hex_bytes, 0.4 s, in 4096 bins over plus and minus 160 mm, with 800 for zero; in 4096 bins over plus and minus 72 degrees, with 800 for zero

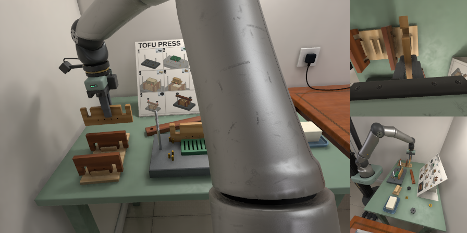R -222 281 535, 0 100 0, -5 0 100, 11. Base. Camera 1156, -3 50 87, 100 6 0

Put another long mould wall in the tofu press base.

7716425D97FD801814FF4800800800
